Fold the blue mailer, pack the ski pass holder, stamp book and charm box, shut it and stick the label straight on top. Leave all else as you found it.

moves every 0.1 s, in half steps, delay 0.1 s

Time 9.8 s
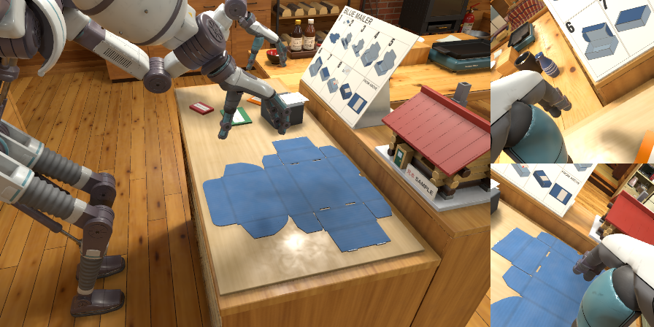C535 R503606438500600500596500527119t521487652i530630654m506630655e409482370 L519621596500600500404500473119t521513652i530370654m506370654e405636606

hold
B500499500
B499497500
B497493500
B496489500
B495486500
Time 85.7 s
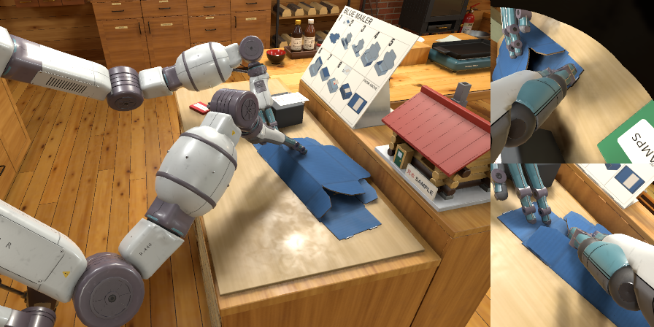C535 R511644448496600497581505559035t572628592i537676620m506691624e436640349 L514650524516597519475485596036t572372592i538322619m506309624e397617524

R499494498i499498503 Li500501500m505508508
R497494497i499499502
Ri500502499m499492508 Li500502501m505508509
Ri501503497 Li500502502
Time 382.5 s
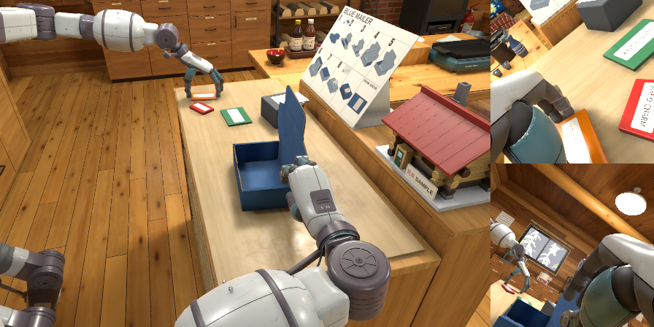C535 R522612387486557581490418556014t521541653i530575655m506576655e435614288 L454647584501600500400501492097t521501653i530384654m506383654e315573571

L449500497
L451500496
L451500496
L451500496
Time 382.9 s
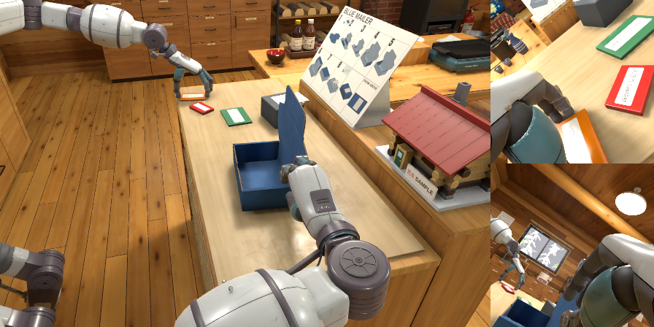C535 R522612387486557581490418556014t521541653i530575655m506576655e435614288 L443647584502600500400502492097t521501653i530384654m506383654e307563571

L451500496
L461500497
L474500497
L487502498
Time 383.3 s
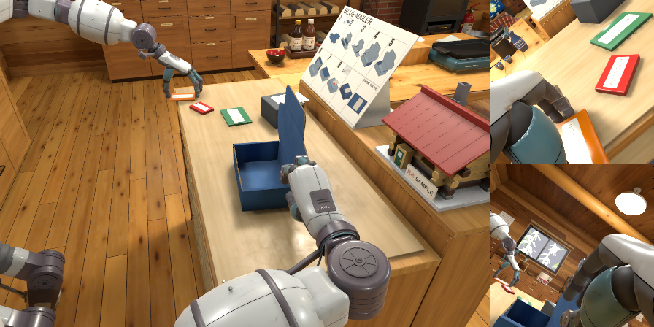C535 R522612387486557581490418556014t521541653i530575655m506576655e435614288 L433646583502600500400502492097t521501653i530384654m506383654e300553570

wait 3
L500500500
Lt500499500i500499500
Lt500501500m500499500
hold
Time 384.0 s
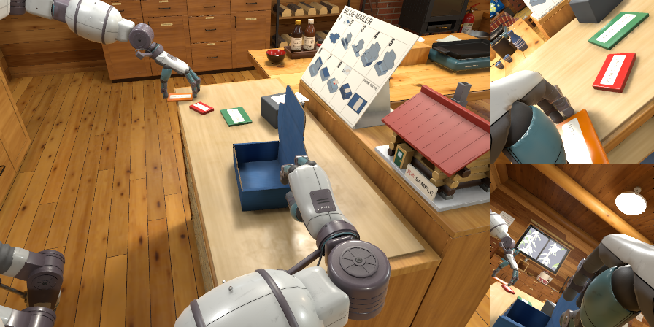C535 R522612387486557581490418556014t521541653i530575655m506576655e435614288 L431646583501600500400501492099t521502653i530383654m506382654e299551570

Lt500502500i500499500m500498500
Lt500502500i500498500m500498500
Lt500505500i500495500m500496500
Lt500504500i500496500m500497500
Lt500502500i500498500
hold
L500496500
L500488500
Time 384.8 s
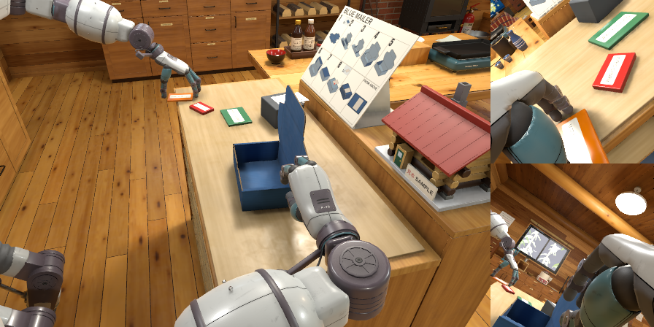C535 R522612387486557581490418556014t521541653i530575655m506576655e435614288 L431646583501600500400501492107t521506653i530378654m506379654e299551570

L500482500
L500478500
L502482499
L502490499
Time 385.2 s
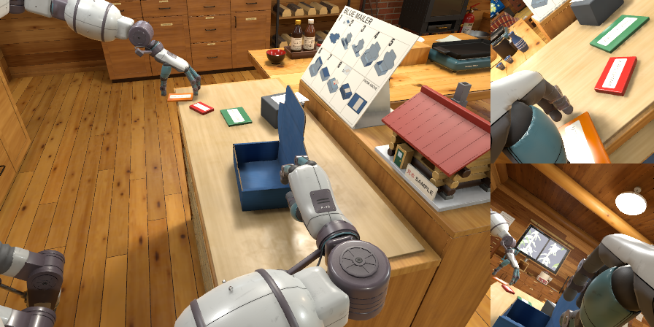C535 R522612387486557581490418556014t521541653i530575655m506576655e435614288 L431643583501600500400501492107t521506653i530378654m506379654e299550570

hold
hold
L498500501500508500500t500497500i500502500m500502500
L496498499500518500500t500493500i500506500m500506500
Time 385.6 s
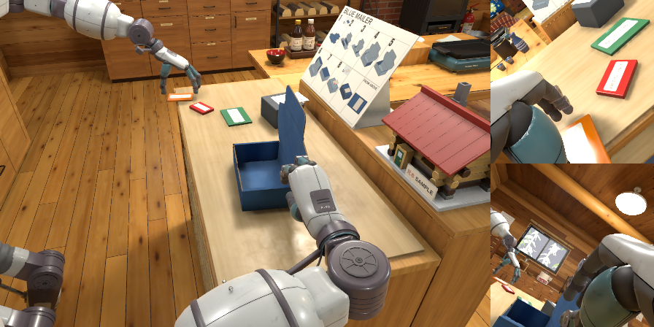C535 R522612387486557581490418556014t521541653i530575655m506576655e435614288 L432642582501600500400501492107t521506653i530378654m506379654e299550570

L494496500500528500500i500509500m500509500
L494496500500536500500t500494500i500505500m500505500
L493498498500540500500t500494500i500505500m500505500
L493500496500540500500i500502500m500501500
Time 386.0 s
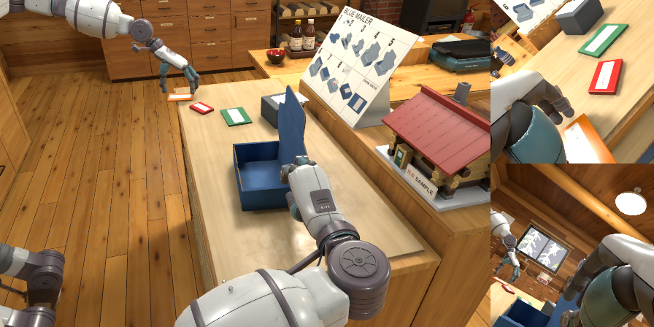C535 R522612387486557581490418556014t521541653i530575655m506576655e435614288 L430641582501600500401501511092t521499653i530386655m506386654e299550570

L491500498498538501500t500493500i500505500m500503500
L492500500498538501500t500499500i500501500m500501500
L492500500498540501500i500501500m500502500
L492500500498540501500
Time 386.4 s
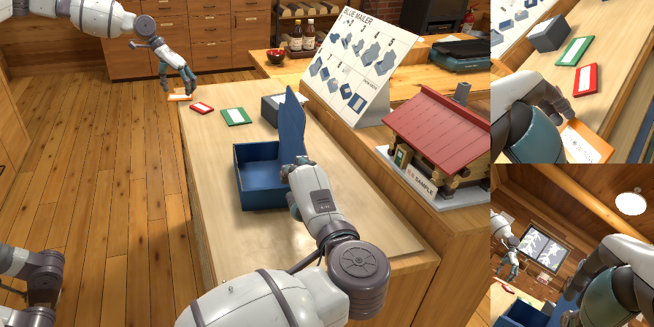C535 R522612387486557581490418556014t521541653i530575655m506576655e435614288 L429641582502600500409502541083t522493653i530390655m506389654e302555571

L492500500500538500500
L492500500501538502500
L492500500501538502500
L492502500499540502500
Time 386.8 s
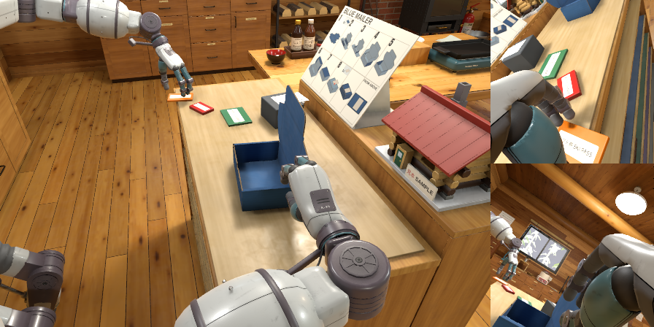C535 R522612387486557581490418556014t521541653i530575655m506576655e435614288 L427641582502600499422502563084t521494653i530390655m506390654e305559571

L492502500499540502500
L492502500501538502500e532530501
L492502500501538502500e534526500
L493502498501538502500
